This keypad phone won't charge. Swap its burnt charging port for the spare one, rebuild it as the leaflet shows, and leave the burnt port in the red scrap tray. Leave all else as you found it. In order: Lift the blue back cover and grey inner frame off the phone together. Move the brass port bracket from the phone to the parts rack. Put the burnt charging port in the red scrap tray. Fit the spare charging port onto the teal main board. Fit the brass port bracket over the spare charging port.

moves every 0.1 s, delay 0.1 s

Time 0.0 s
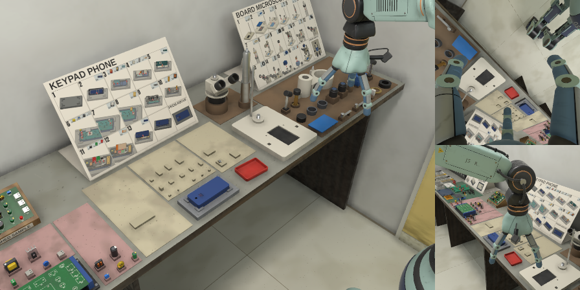C539 R585659499500600500454500411142t500418647i571541647m429541647e612573420

hold
R499500500
R498501499500501500500
R496501498500503500500
R493502497500504500500t500501500i499500500m501500500
R490503496500505500500t500503501i496498502m504498502
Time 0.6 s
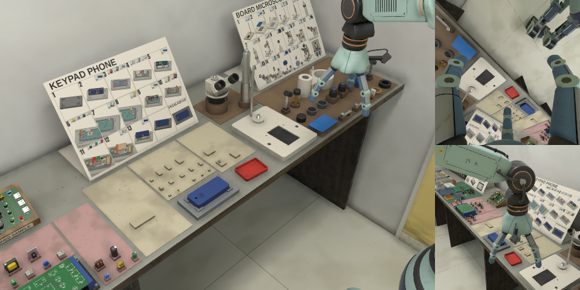C539 R584659499500600500452500412142t500418647i571541647m429541647e612573420

R488504495500507500500t500507502i491495503m509495503
R485504494500508500500t500503501i496498501m504498501
R483505493500510500500t500507502i491495503m509495503
R480506493500511500500t500500499i501500500m499500500
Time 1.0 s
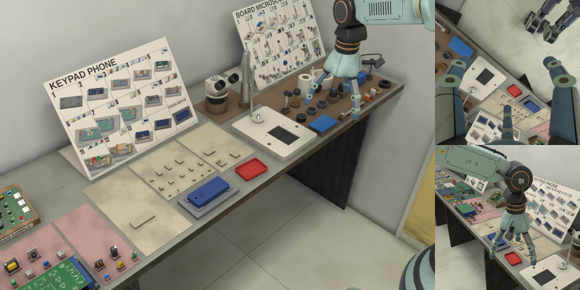C539 R579661497500600500444500417134t500423648i564537649m436537649e611573420

R478507492500512501500t500507501i492495502m508495502
R476508491500514501500t500499499i501500499m499501499
R475509490500515500500t500508501i489494501m511494501
R473509490500515500500t500499499i505503498m495503498
